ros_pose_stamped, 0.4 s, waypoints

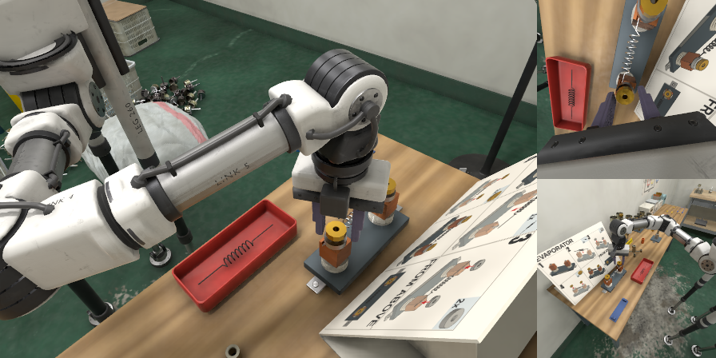R 722 91 105, 0 1 -100, 95 32 0, 39. Camera 870 -199 527, -48 53 -70, 80 60 -10
pose: {position: {x: 0.7219, y: 0.0912, z: 0.1055}, orientation: {x: -0.585, y: -0.811, z: -0.002, w: 0.002}}
gripper: {position: 0.0389}

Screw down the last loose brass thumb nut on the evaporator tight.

pose: {position: {x: 0.7214, y: 0.0908, z: 0.1054}, orientation: {x: -0.179, y: -0.984, z: -0.003, w: 0.000}}
